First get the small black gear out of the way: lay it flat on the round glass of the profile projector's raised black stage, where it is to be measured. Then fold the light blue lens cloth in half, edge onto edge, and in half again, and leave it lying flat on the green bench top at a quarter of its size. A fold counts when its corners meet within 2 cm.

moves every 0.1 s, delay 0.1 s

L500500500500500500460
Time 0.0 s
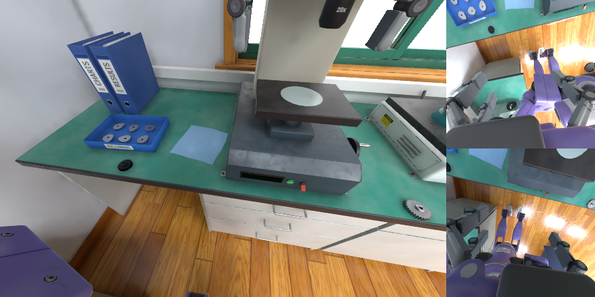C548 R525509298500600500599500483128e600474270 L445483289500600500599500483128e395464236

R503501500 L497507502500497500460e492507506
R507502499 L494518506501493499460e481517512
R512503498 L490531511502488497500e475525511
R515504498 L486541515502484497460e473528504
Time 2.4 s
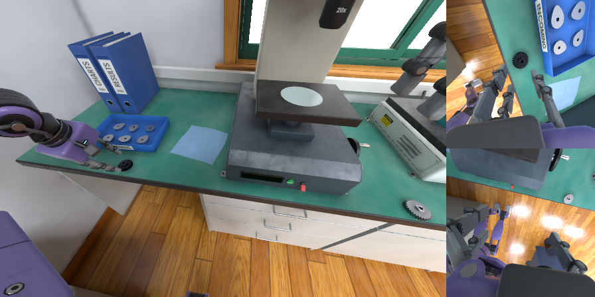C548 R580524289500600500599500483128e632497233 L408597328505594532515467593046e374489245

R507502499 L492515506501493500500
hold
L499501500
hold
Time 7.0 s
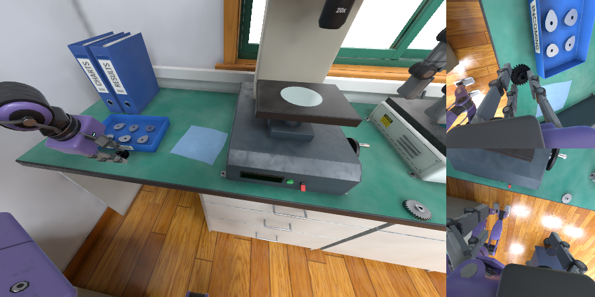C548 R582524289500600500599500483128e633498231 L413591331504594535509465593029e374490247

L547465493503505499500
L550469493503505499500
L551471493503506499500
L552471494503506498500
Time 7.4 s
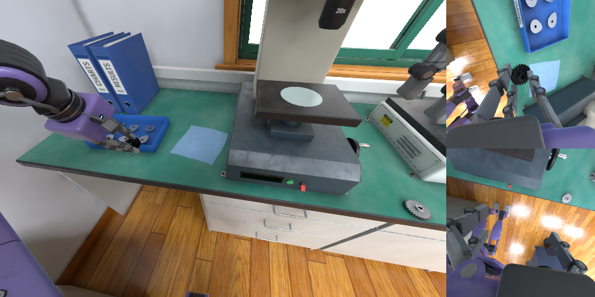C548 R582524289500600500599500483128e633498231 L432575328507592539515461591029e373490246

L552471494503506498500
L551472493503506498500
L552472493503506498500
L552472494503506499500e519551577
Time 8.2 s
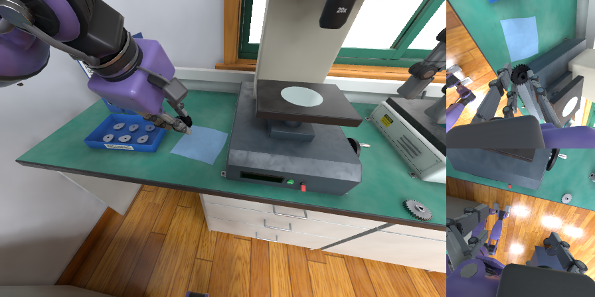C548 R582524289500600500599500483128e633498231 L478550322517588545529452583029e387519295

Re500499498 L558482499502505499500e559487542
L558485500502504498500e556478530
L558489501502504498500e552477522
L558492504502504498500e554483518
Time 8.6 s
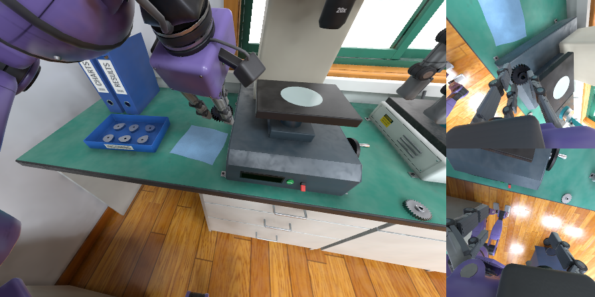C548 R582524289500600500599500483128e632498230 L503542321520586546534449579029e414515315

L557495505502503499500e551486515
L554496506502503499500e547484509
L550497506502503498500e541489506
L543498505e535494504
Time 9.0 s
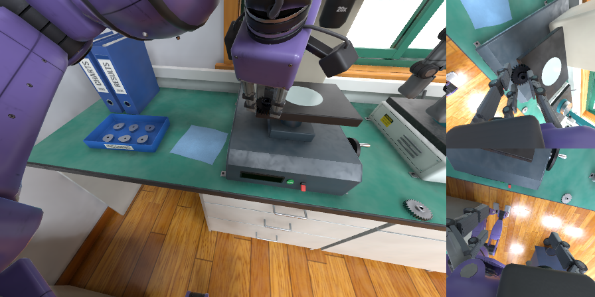C548 R582524289500600500599500483128e632497230 L528539323522585548537447577029e437506321

L534499505501502499500e529499503
L526500504501502499500e521501502
L518500503
L509499502
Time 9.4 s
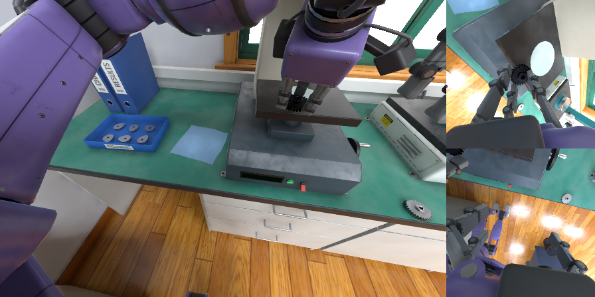C548 R582524289500600500599500483128e632497230 L543539325524584548539446575029e452505323

hold
hold
hold
L504500508
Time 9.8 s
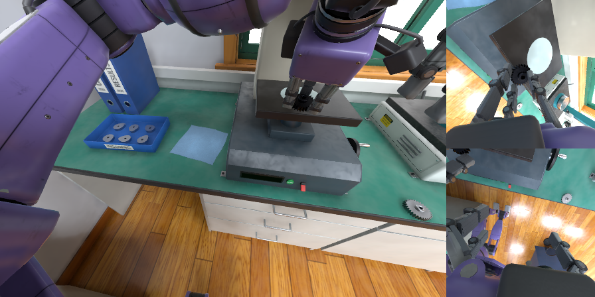C548 R582524289500600500599500483128e632498230 L547539325525584548538445575029e453505323

L509501517
L513502525
L516502529
L514503527
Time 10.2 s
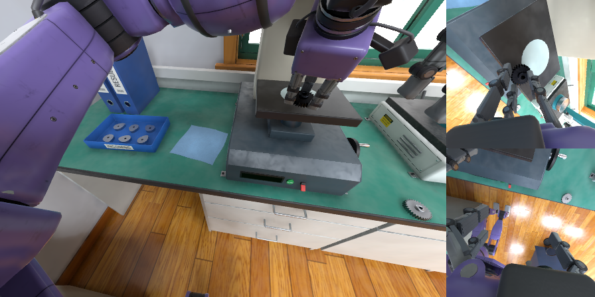C548 R582524289500600500599500483128e632498230 L550539332525584548538446575029e455506323

L512505523
L509506518
L506506512
L503503506
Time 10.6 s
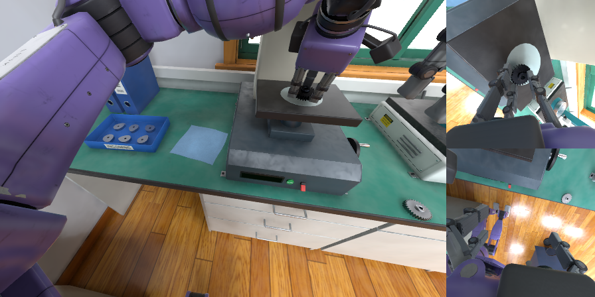C548 R582524289500600500599500483128e632498230 L556542342525584548539446575029e459509324

hold
hold
hold
hold
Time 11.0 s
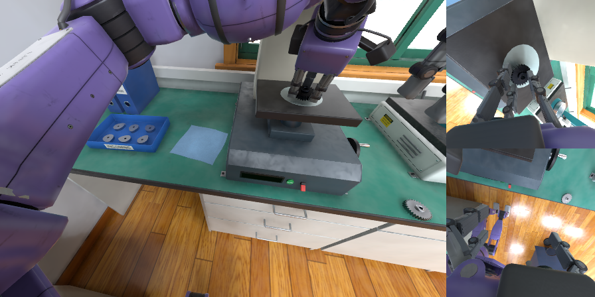C548 R582524289500600500599500483128e632498230 L557542344525584548538445575029e459509324

L500500500
L501501501
L501503502
L501503502
L501503501
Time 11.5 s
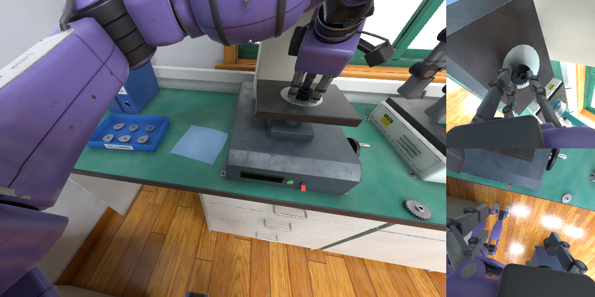C548 R582524289500600500599500483128e632498230 L557543345525584548538445575029e460510324

L500503501
L500503501
L500503500
L500501500
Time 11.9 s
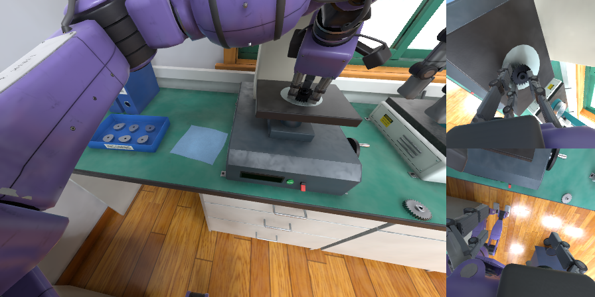C548 R582524289500600500599500483128e632498230 L557544345526584549538445574028e460511324

hold
hold
hold
hold
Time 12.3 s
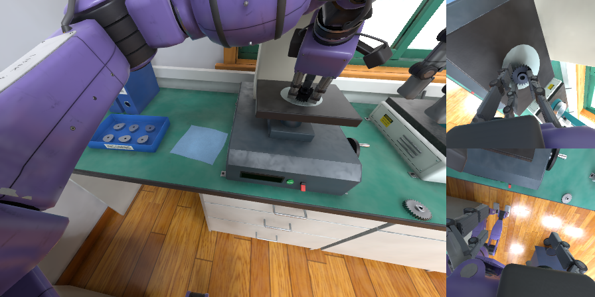C548 R582524289500600500599500483128e632498230 L557544345525584548538445575028e460510324

hold
hold
L500504501
L500506501
L500507501
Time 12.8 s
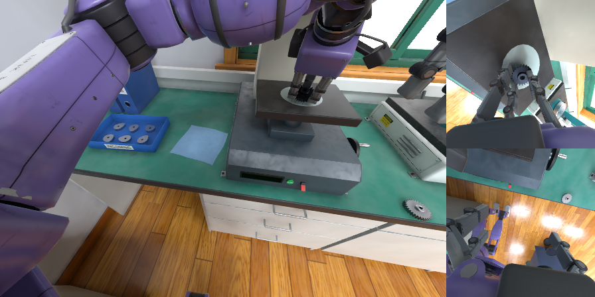C548 R582524289500600500599500483128e632498230 L557544345526584549538445574028e460511324

L500500500500500500500
hold
hold
hold
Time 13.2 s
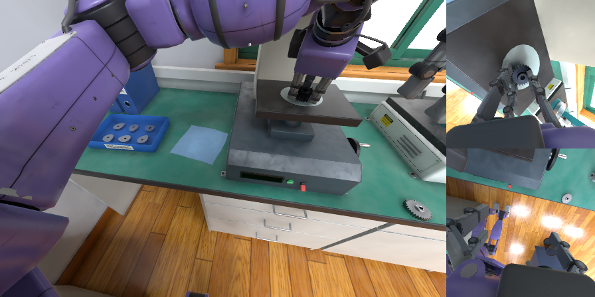C548 R582524289500600500599500483128e632498230 L557544345526583549538445574028e459511324

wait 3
L500500500500501500500
L500502500
L499503500
L499505500500500501500
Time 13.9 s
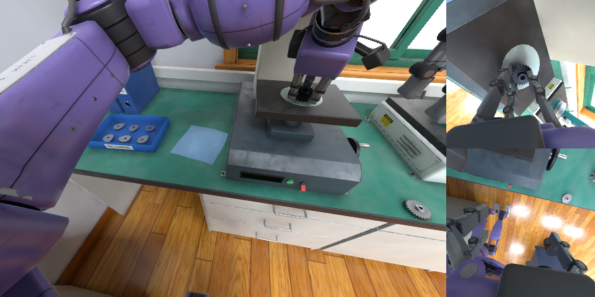C548 R582524289500600500599500483128e632498230 L557544345526583549539445574028e459511324

L500500500
hold
hold
hold
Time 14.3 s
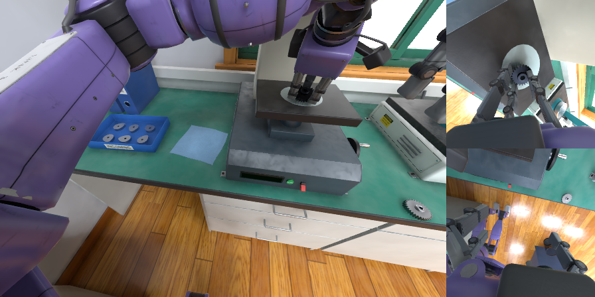C548 R582524289500600500599500483128e632498230 L557544345525584548539445574028e460511324

hold
hold
L499500500500500500512
L499499500
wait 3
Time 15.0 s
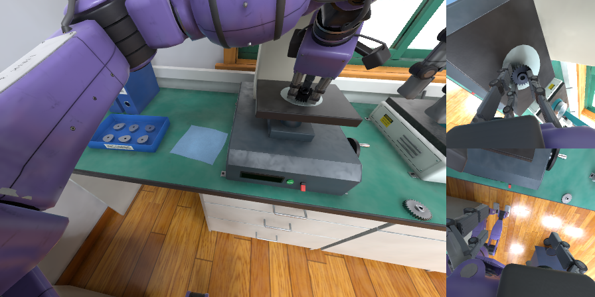C548 R582524289500600500599500483128e632498230 L557544345525584548539445574028e460511324

hold
hold
hold
L495495492
L489490481
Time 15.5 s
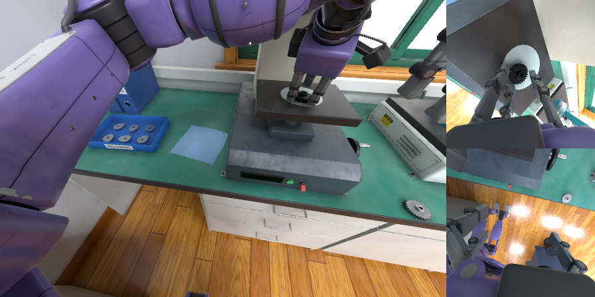C548 R582524289500600500599500483128e632498230 L557544345525584548539445574040e459510324

L479486471
L469485465
L459489464
L452495467498500501500
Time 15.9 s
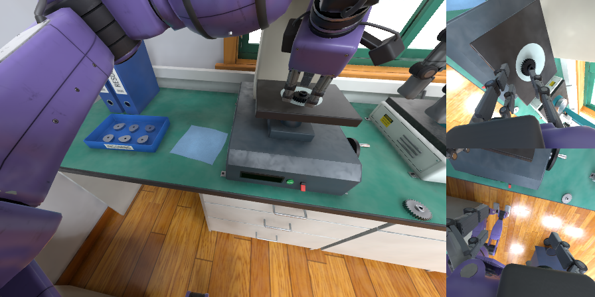C548 R582524289500600500599500483128e632498230 L548539333526583549539445574040e453507323

L446503478496499502500
L442510489494498503500
L442517500492498504500
L442521508491498504500e442512482
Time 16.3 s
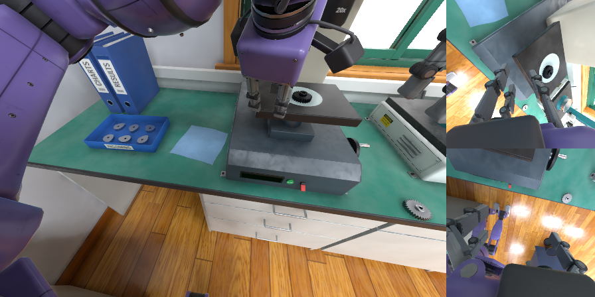C548 R582524289500600500599500483128e632498230 L525539323524586546539448576040e433507321

L443523512491498504500e444511477
L444524513491497505500e448511475
L448528514490497505500
L452532515490498504500
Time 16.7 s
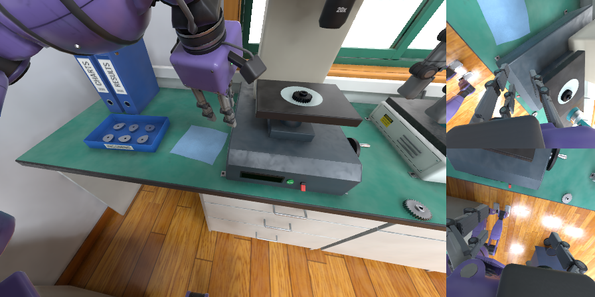C548 R582524289500600500599500483128e633498230 L500549328517592535539461583040e408513311

L457539516490498505500
L462543518490497505500
L469548519490497505500
L475551520491497505500
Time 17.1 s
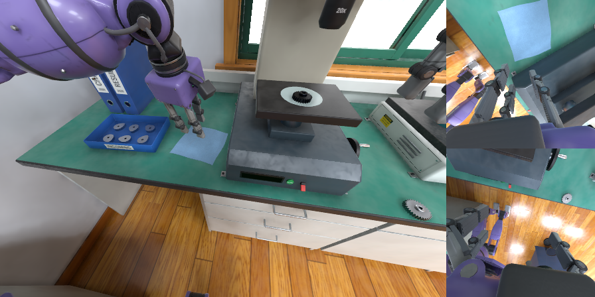C548 R582524289500600500599500483128e633498230 L480566335510597520538477590040e394519302

L481551519492497504500e500517502
L486548517492498504500e505516506
L489540515494499504500
L492533512495498503500
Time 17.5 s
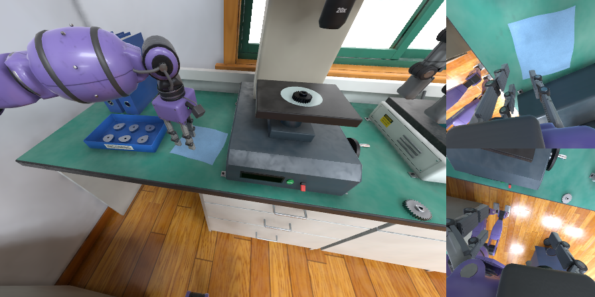C548 R582524289500600500599500483128e633498230 L471588344504600506536493593040e393527303

L494525509497499502500
L495518507498499501500
L498509503
hold
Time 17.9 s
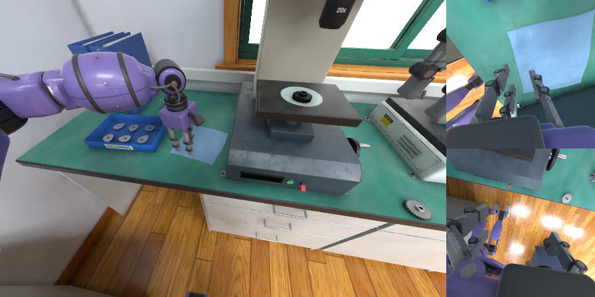C548 R582524289500600500599500483128e632498230 L468600348500600500534500594040e396533305

hold
hold
L503509503
L506518506500501500500
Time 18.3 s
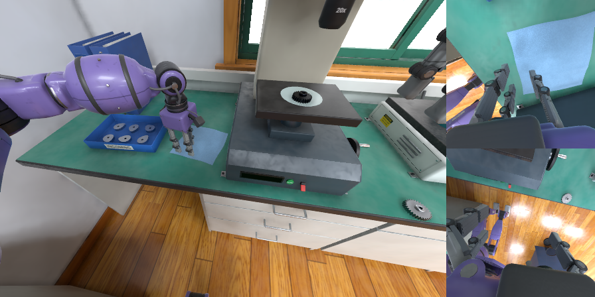C548 R582524289500600500599500483128e632498230 L468600348500600500534500594040e396533305

L507523507
L506523507
L503520504
L501514501
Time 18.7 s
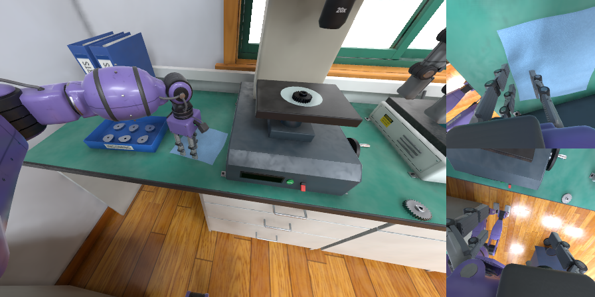C548 R582524289500600500599500483128e632498230 L471610351500600500535500594040e399539307

L501506500
hold
L500503500
hold
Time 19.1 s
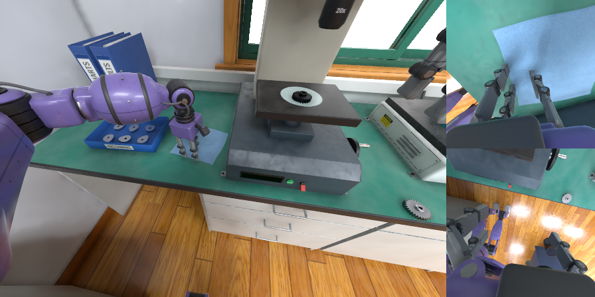C548 R582524289500600500599500483128e632498231 L471613351500600500535500594040e400540308

L500503500500500500490
L501503502500500500490
L502503504500500500490
L503503507
L503504508
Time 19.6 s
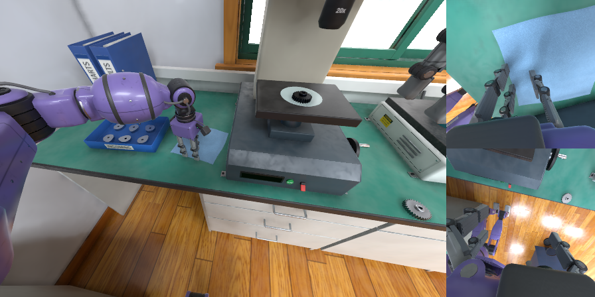C548 R582524289500600500599500483128e632498231 L472613353500600500535500594038e400540308

L502504507500500500490
L501504506500500500490
L501505504500500500490
L501505502500500500490
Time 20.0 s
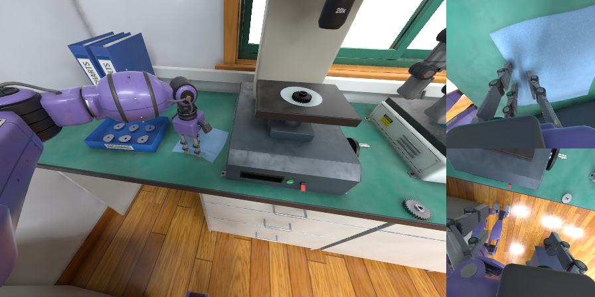C548 R582524289500600500599500483128e632498231 L472613355500600500535500594024e402541310

L500504501500500500490
L499504500500500500490
L499504500500500500490
L500502501
L501493503500500500491
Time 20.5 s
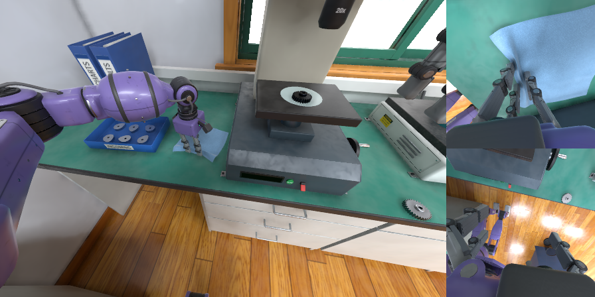C548 R582524289500600500599500483128e632498231 L473613356500600500535500594013e403541310

L502483507502500499495
L505477514505500498500
L507478520509500497500
L510487527513500495500e499493500
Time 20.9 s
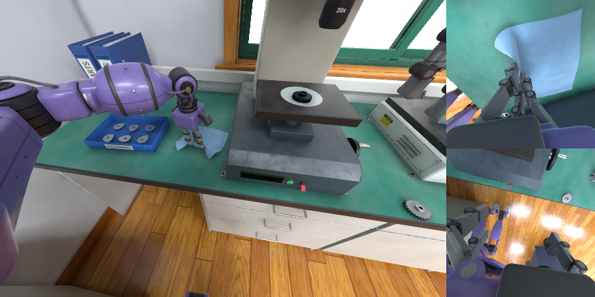C548 R582524289500600500599500483128e632498230 L474606360502600505535494594001e403539310

L511499529516500494500
L511509528515500494500
L509515525513500495500
L507516519508500497500
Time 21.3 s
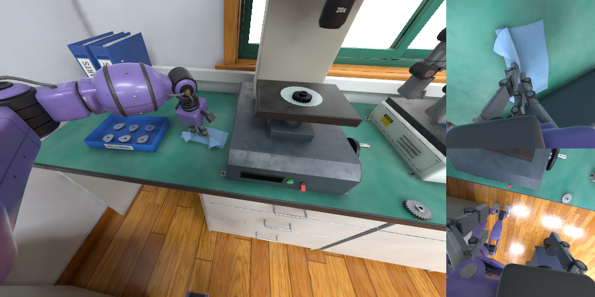C548 R582524289500600500599500483128e632498230 L479606372510596526533472590001e403539310

L505513513504500498500
L502508506
L500503501501500500500
hold
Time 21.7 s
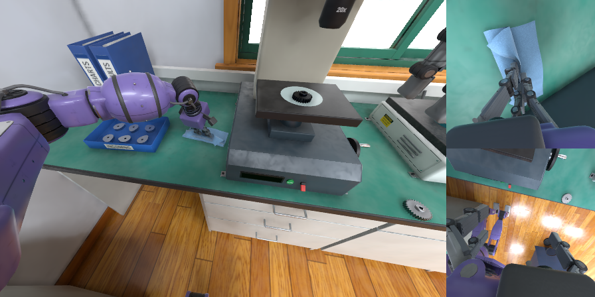C548 R582524289500600500599500483128e632498230 L481611377512594531532466588001e404543310

hold
L501500502500500500524
L502499504
L503497506
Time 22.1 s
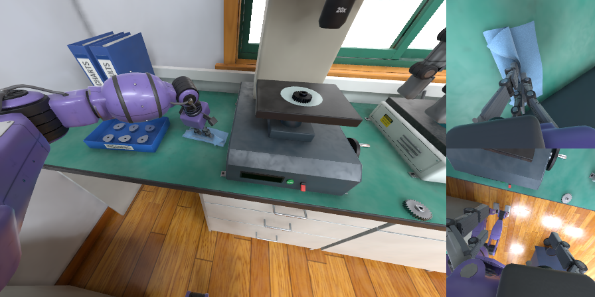C548 R582524289500600500599500483128e632498230 L481611378512594532533466588001e404543310

L503497508
L504499512
L506500516
L507500517
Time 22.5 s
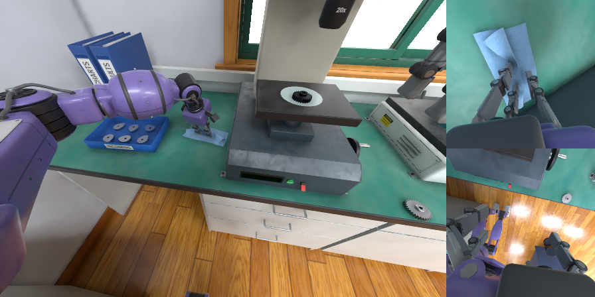C548 R582524289500600500599500483128e632498230 L483610382512594532533466588025e407543312

L506498516
L504488510
L501478502499500501500
L496477487493500503500
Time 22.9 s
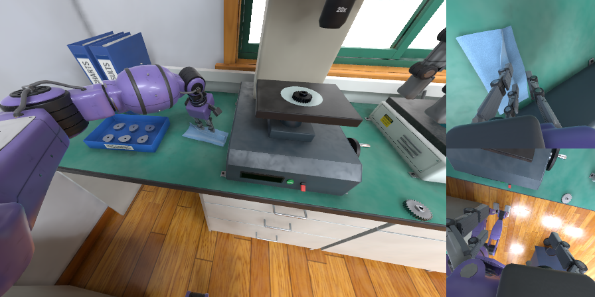C548 R582524289500600500599500483128e632498230 L485606388512594531533467588025e412543315

L493484474487500505500
L492495470486500505500
L492503472487500505500
L493506477490500504500
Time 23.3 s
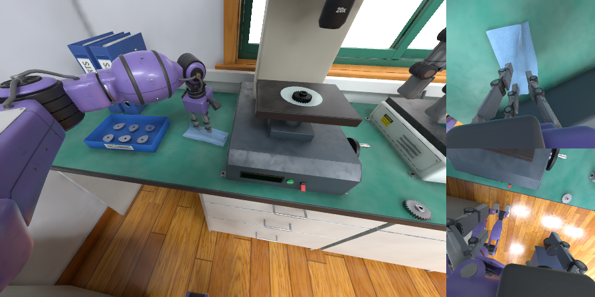C548 R582524289500600500599500483128e632498230 L482601377505599515534484593025e412539316

L495506484494500502500
L496504491497500501500
hold
L500500500499500500500
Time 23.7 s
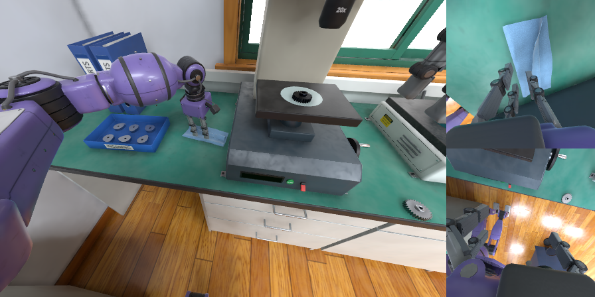C548 R582524289500600500599500483128e632498230 L480603371503600507535492593025e412539315

hold
L500502501500500500483
L499508503500501500500
L499514506
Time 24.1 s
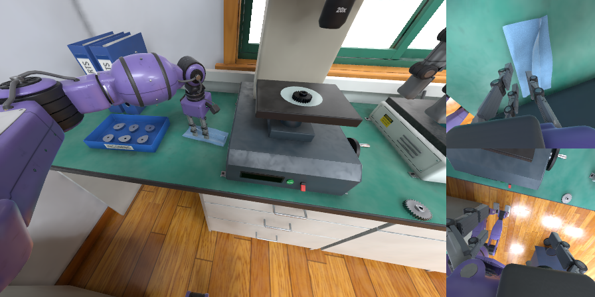C548 R582524289500600500599500483128e632498230 L480603372503600507535493593025e412539315

L499518507500501500500
L499520506500501500500
L499516504
L499511502
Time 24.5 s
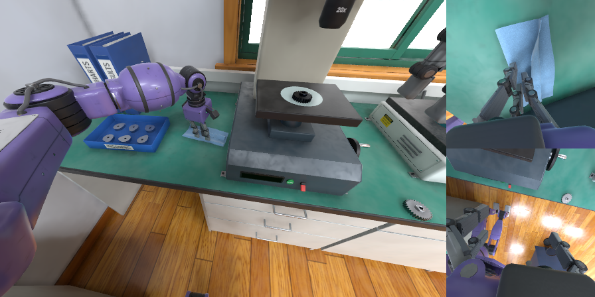C548 R582524289500600500599500483128e632498230 L479611374503600506537494593005e414543316

L500506500
hold
hold
L500500501
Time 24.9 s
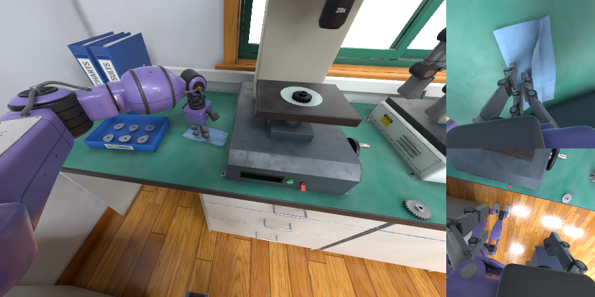C548 R582524289500600500599500483128e632498231 L479613375503600506537493593005e414544316

hold
L500501500
hold
L500500500
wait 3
L500500500500500500540
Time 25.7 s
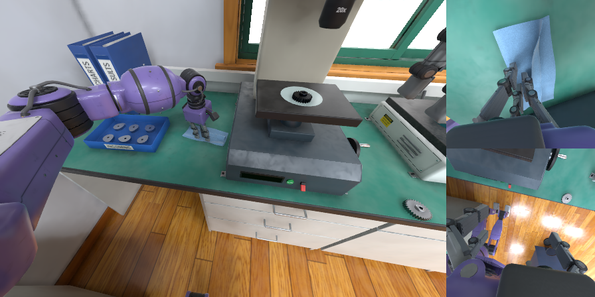C548 R582524289500600500599500483128e632498230 L479613375503600506537493593005e414544316

L500501500500500500540
L500502499500500500540
L500503499500501500540
L500504499500501500540
L499505499500500500540
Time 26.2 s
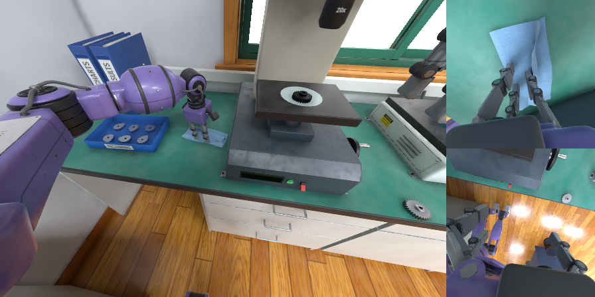C548 R582524289500600500599500483128e632498231 L479612375503600507537493593029e414544316

L499506499500500500532
hold
L500503499500500500500
L500496499500501500500
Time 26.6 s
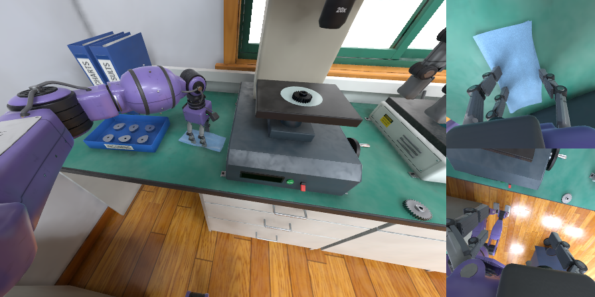C548 R582524289500600500599500483128e632498230 L479613375503600506537493593081e414544316

L500486500500504500500
L500476500500511500500
L499472499500519501500
L499476498500526502500
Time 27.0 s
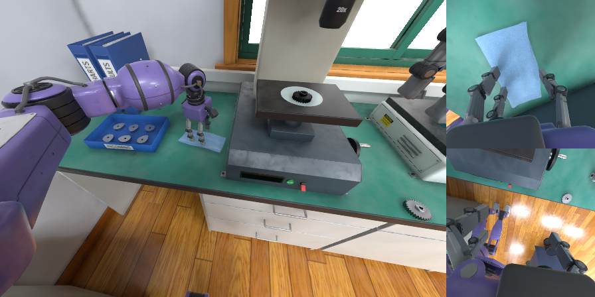C548 R582524289500600500599500483128e632498230 L479607374503600506545494589082e413541316

L499486497499532502500
L499493497499535501500
L499495497499535501500
L499496497499535502500
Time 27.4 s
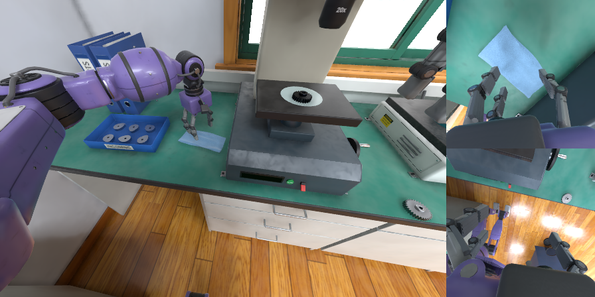C548 R582524289500600500599500483128e632498230 L479600373503600504581495559082e413537316

L499497497499535502500
L499498497499534502500
L498498497499532501500
L499498497499529501500
